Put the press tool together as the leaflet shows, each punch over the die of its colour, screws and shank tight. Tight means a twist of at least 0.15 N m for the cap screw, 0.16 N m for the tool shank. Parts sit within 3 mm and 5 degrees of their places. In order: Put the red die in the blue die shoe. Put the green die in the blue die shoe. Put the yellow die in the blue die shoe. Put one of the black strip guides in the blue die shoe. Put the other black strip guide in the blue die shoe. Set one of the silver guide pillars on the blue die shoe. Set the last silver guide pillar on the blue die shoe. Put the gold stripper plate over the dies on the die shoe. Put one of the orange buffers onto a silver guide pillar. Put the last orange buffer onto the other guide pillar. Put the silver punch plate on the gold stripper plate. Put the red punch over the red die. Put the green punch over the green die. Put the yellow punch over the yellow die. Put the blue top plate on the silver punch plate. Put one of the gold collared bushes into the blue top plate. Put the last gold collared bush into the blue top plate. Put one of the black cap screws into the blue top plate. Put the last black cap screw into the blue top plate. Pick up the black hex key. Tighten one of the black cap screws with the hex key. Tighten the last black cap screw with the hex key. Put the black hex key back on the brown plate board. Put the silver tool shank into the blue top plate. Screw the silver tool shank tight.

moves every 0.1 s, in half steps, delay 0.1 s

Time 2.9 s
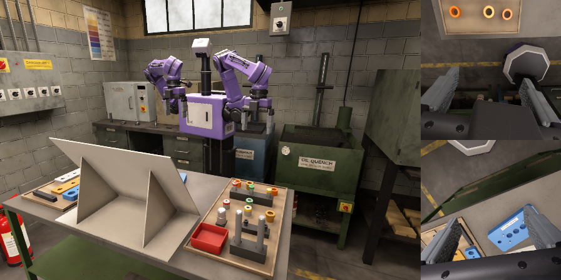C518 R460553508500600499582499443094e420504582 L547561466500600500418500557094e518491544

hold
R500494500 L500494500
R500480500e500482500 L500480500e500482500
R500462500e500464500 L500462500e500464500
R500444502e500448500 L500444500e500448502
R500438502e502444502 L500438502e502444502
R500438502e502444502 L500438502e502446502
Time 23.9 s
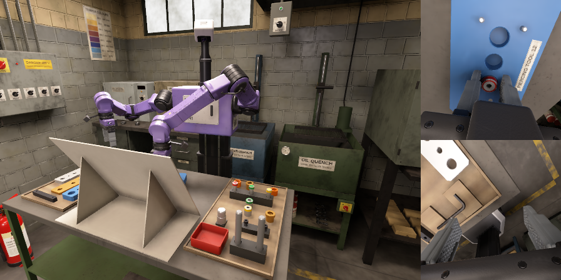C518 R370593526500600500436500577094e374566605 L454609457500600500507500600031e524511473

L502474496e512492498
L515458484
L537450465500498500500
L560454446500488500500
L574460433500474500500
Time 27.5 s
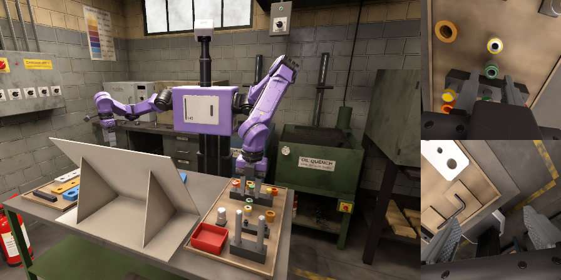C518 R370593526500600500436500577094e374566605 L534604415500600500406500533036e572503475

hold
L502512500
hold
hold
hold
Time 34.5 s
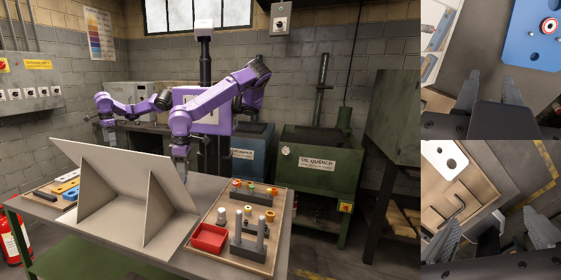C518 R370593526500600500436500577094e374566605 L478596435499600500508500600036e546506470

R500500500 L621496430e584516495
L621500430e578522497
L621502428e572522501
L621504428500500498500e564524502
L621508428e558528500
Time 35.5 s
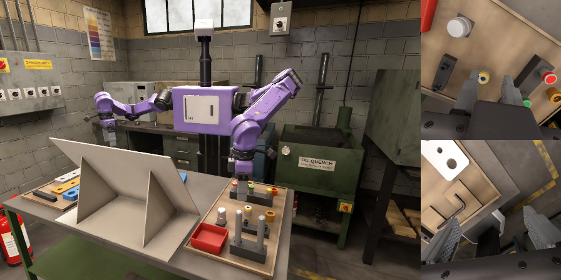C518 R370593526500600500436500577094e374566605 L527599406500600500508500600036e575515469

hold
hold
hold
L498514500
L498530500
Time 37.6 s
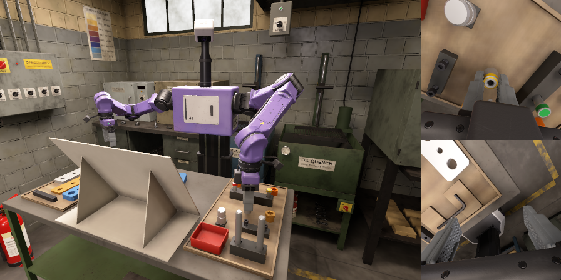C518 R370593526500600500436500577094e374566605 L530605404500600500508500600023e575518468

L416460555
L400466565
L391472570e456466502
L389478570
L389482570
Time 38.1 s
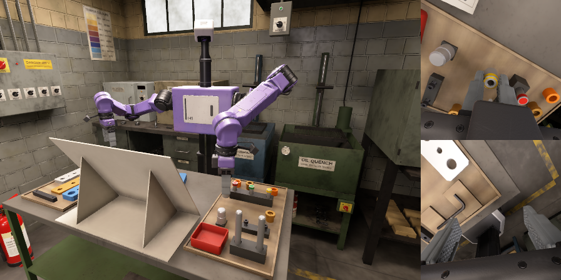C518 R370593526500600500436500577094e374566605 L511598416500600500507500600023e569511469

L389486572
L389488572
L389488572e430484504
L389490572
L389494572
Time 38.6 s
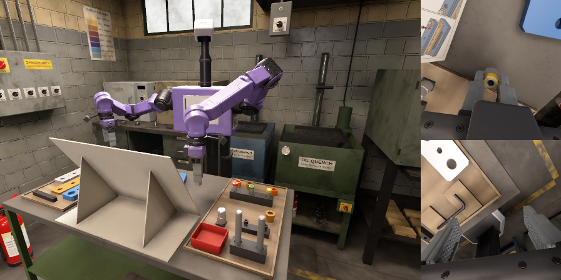C518 R370593526500600500436500577094e374566605 L487595431501600500507500600023e555505470

L389496572
L389498572
L387500572e413504515
L389506572e413512517
L396512568e417518517
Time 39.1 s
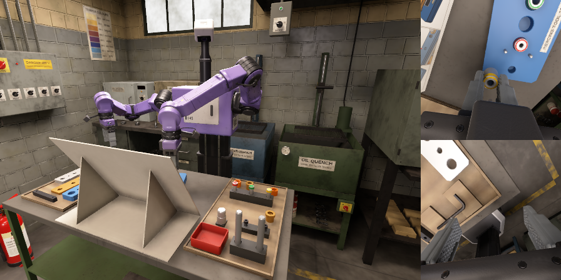C518 R370593526500600500436500577094e374566605 L464594447501600500507500600023e537504473

L406518561
L426522545
L451524532
L475518515
L492510506
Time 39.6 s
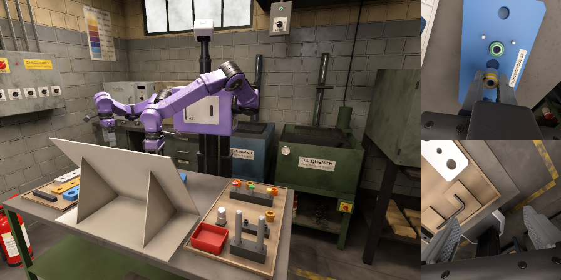C518 R370593526500600500436500577094e374566605 L447599458501600500508500600023e521508476

hold
hold
hold
L500512500
L502526500
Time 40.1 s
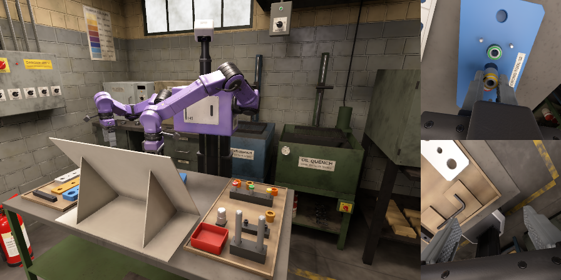C518 R370593526500600500436500577094e374566605 L446599458500600500508500600023e520509476

L502534500
L502534500
L500532500
L500532500
L500522500
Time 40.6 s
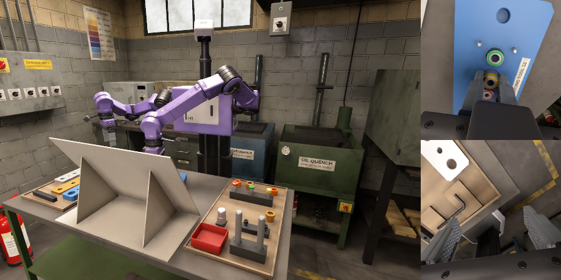C518 R370593526500600500436500577094e374566605 L446606458500600500508500600023e518512476

hold
hold
hold
L500502500500500500510
L500502500500500500508
hold
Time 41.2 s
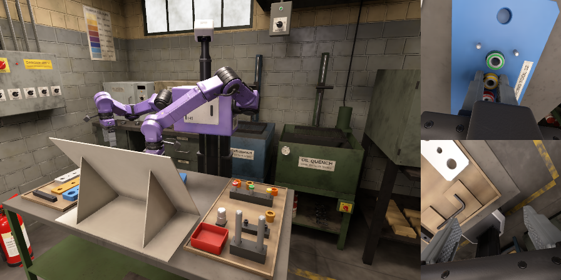C518 R370593526500600500436500577094e374566605 L446608458500600500507500600025e518513475

hold
L504490500
L506474500
L524458495
L552452488e556462492
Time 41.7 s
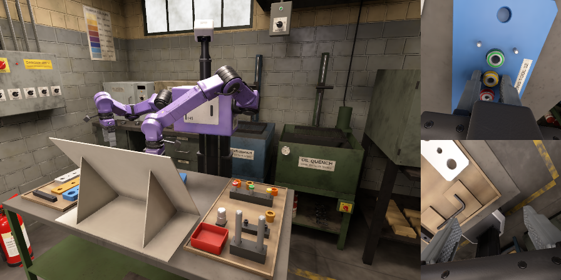C518 R370593526500600500436500577094e374566605 L447606458500600500508500600031e518512475

L587454479500498500500e583456487
L611458474500496500500
L623462470500492500500
L627466470502490500500
L629468470502488498500e614466506
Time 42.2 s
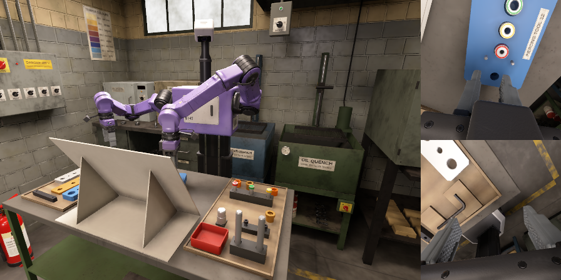C518 R370593526500600500436500577094e374566605 L466597453499600499505501600031e535502474

L631470471502486498500e616474510
L631472471500484498500e614480516
L633474471500484498500
L631474471500484498500
L631474471502486498500
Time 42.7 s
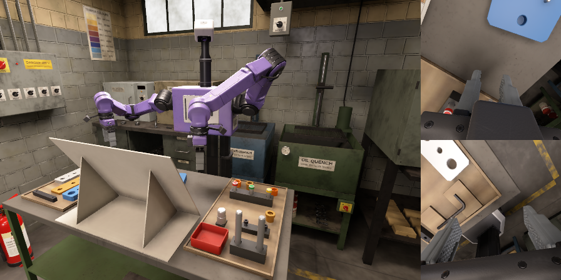C518 R370593526500600500436500577094e374566605 L494591447499600499494500600031e559497477

L631476469500486498500e607504536
L633476469500486498500e607512538
L633478469500484498500e603516542
L633478471502484498500e594520545
L631480469502484498500e586524547
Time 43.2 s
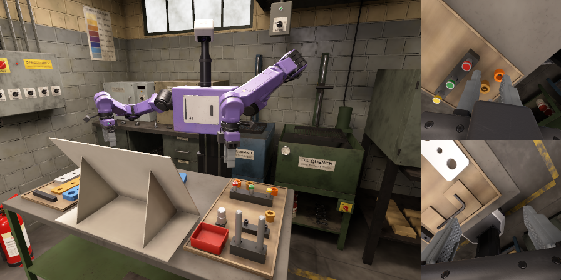C518 R370593526500600500436500577094e374566605 L521585440499600500484500599031e583497485

L631480469500484498500e582530549
L633480469500484498500e576532549
L633482469500484498500e568534548
L629482470500486498500e565546540
L617484472500488498500e577598527
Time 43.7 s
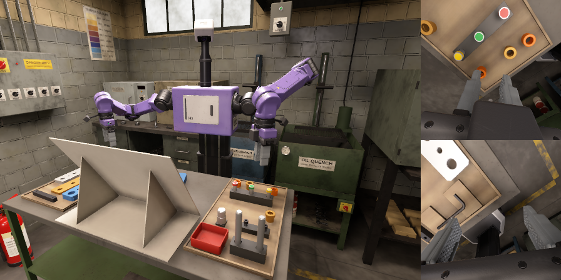C518 R370593526500600500436500577094e374566605 L549581434499600500472500596031e601504495

L609486474500488498500e580642515
L615488472500486496500e568660510
L627488470500484496500e546646512
L633488469500484496500e526612509
L635488471502484498500
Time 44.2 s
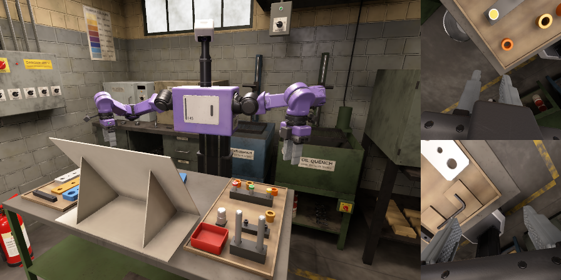C518 R370593526500600500436500577094e374566605 L573578428499600499464500593031e616530500

L635490471502486498500
L635492471502488498500
L633496471500490498500
L629498472
L609506476500496496500
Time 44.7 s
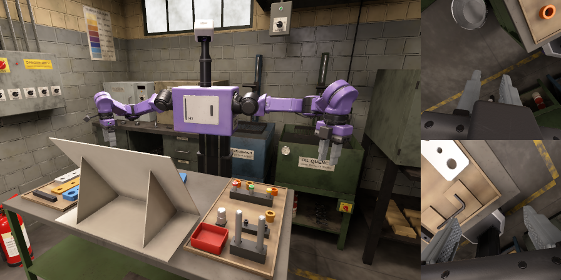C518 R370593526500600500436500577094e374566605 L601576422498600500455499590031e618542502

L585512481
L550512488
L526508495
L508502498
hold
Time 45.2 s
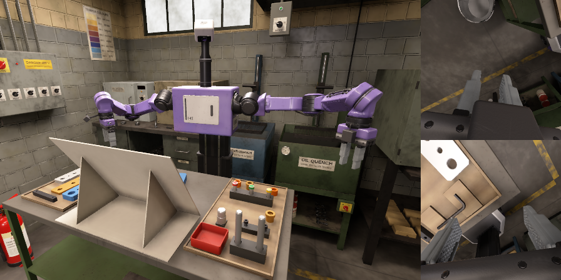C518 R370593526500600500436500577094e374566605 L615578419500600500455500589031e617539501

hold
hold
B500500507
B499500520
L502500502 B497500537
R502498498 B496500551
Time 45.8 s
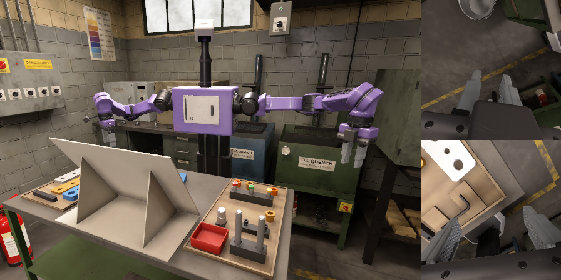C518 R371593522500600500433500575094e374566603 L620578423500600500452500587031e619539503

L506500504 B495500563
B495500571
R502500498 L502500502 B495500577
B495500578
B495500576
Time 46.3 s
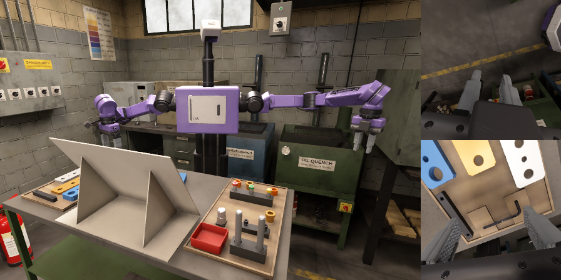C518 R387593496500600500418500557094e370566576 L651578458500600500433500574031e631540533

B495500569
B495500560
B496500548
R496502502 L498498498 B498500534
B499500517
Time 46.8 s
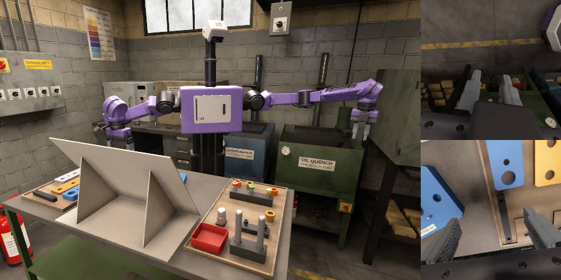C518 R406593476500600500408500538094e372566549 L672578495500600500418500558031e636540567

L498500494
R498500500 L496500496500500500500
R498500502
hold
L502500500
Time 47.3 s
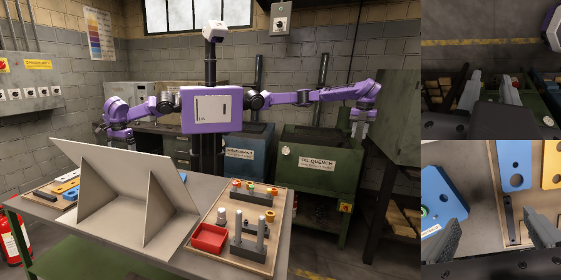C518 R407593475500600500407500537094e373566546 L673578497500600500417500556031e636540571

hold
hold
hold
hold
R498490510
R497484522
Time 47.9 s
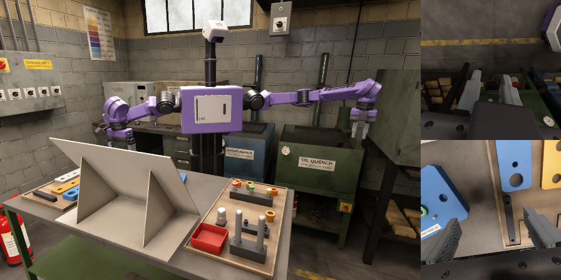C518 R407593475500600500407500537094e373566546 L673578497500600500417500557031e636539571

R492496544
R488520562
R486548570
R488562566500498500460
R490562548500498500460
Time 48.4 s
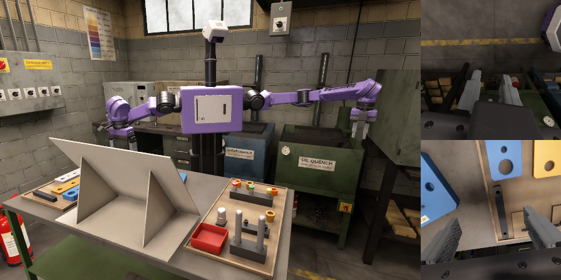C518 R405595484500600500407500537094e375570556 L673578497500600500417500557031e636539571

R495550528502498500460
R498530512502500500465
R500516504
hold
hold
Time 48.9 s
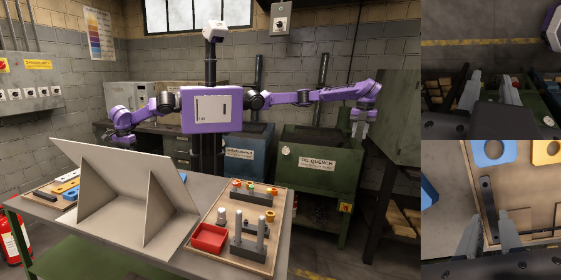C518 R404604490500600500407500536026e379574566 L673578497500600500417500556031e636539571

hold
hold
hold
R500512502
R500526502
R500536504
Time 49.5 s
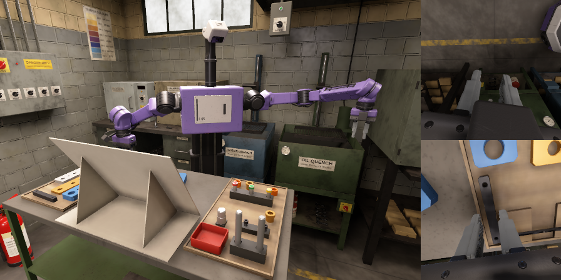C518 R404605490500600500407500536026e379575566 L673578497500600500417500557031e636539571

R500532502
R500522502
hold
hold
R500500500500498500500
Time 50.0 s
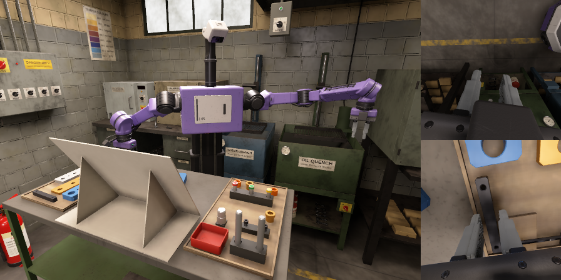C518 R404611491500600500407500536026e381577568 L673578497500600500417500556031e636539571

R500500500500498500474
hold
hold
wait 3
R500480500
R504460496500502500500
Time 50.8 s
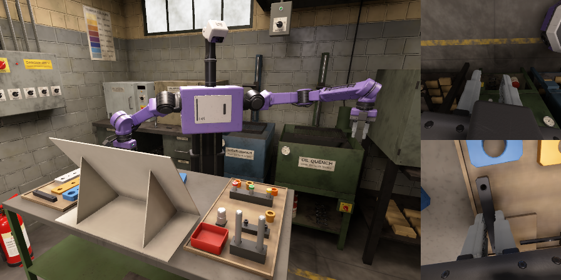C518 R404611491500600500407500536016e381577568 L673578497500600500417500556031e636539571

R523442479500506500500
R541440461500512502500
R550450452500524502500
R550466454500536500500
R544476457498544500500e486486429
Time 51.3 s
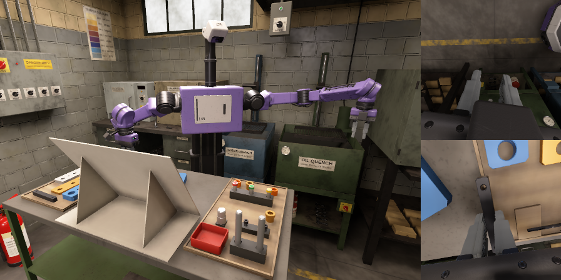C518 R409601486499600501409499541016e376572558 L673578497500600500417500556031e636539571

R541482461498548500500e486476435
R539484461498548500500e486466437
R541488461498548500500e486456439
R541490459498548500500e486446441
R541490459498548500500e488438442
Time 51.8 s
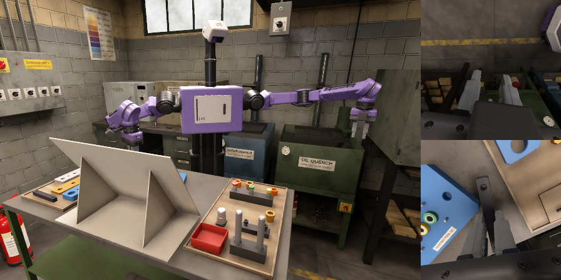C518 R418597477499600500428499569016e373567543 L673578497500600500417500557031e636539571

R541490459498548500500e490424442
R541490461498548498500e494408444
R541492461498548498500e498390444
R543496461498548498500e508382444
R543496459498548498500e518384445
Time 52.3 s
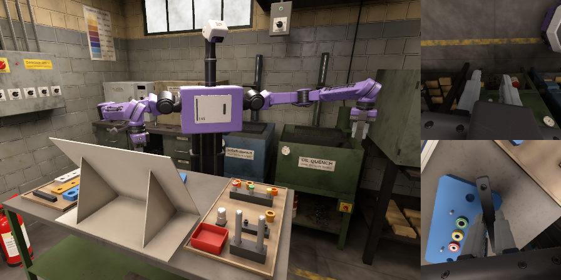C518 R427595469499600500456499590016e371549530 L673578497500600500417500556031e636539571

R545498460498548498500e526404443
R545498460498548498500
R546500458498548500500
R552506452498544500500
R556514448500538498500
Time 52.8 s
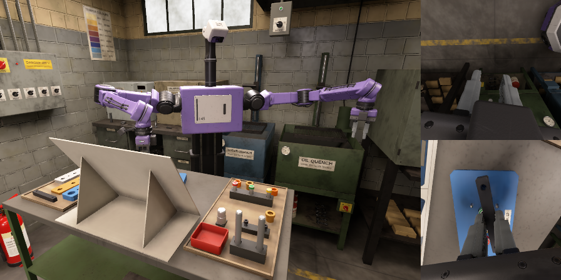C518 R436595461499600500490500600016e376528518 L673578497500600500417500557031e636539571

R552522454500524498500
R539528465
R523522481
hold
hold
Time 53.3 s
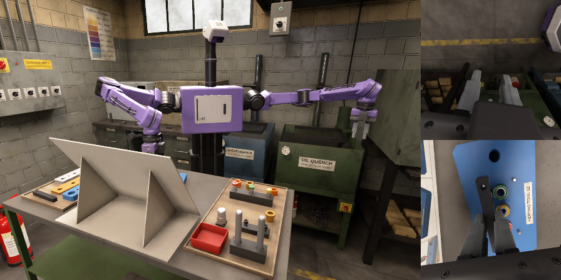C518 R446600452499600501507499600016e386521505 L673578497500600500417500556031e636539571

hold
hold
R502506498
R504514498
R502520498
